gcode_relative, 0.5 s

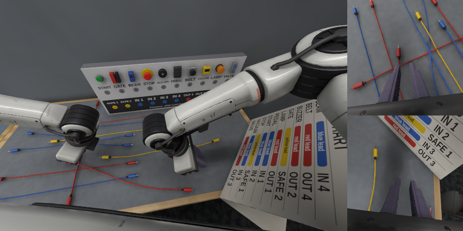R 322 -78 64, 11 -53 -84, -98 -20 -1, 22. L 300 376 64, -1 54 -84, 100 1 0, 22. Base. Head 6 50. Camera 147 8 508, 65 7 -76, 10 -99 0

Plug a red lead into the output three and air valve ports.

T1 G91 G1 X-76.1 Y45.7 Z-8.5 A-0.1 B0.1 C-6.1 S21.6
T2 G91 G1 X-14.3 Y52.4 Z-10.4 A0.1 B0.1 C-4.2 S21.6
